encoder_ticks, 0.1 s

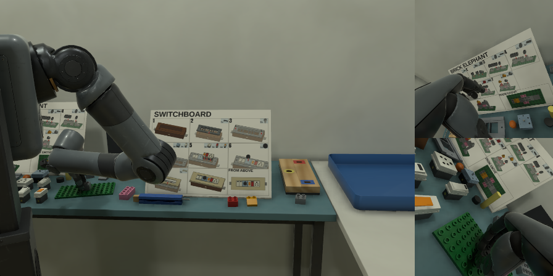R joints -7 38 -37 118 -12 -67 50, 461 -222 787, 6 -19 -98, 100 -2 6, 15, tips 16 34 122, 24 57 122, 6 74 126, -14 43 56. L joints 95 37 -79 82 -114 73 -109, 601 -58 1046, 0 0 -100, -100 0 0, 96, tips 17 13 122, 29 -106 123, 6 -107 125, -18 -107 121. Torso joints 672. Base. Camera -830 -177 1286, 89 -36 -27, -38 -92 -3
1967,2485,1628,3394,1909,1283,2613,15,16,34,122,24,57,122,6,74,126,-14,43,56,3127,2464,1144,2985,749,2873,805,96,17,13,122,29,-106,123,6,-107,125,-18,-107,121,672,0,0,2048

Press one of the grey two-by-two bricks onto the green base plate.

1965,2487,1631,3399,1913,1284,2611,0,21,63,109,23,49,119,6,49,117,-13,43,56,3129,2467,1145,2989,750,2875,806,96,17,13,122,29,-106,123,6,-107,125,-18,-107,121,671,0,0,2048
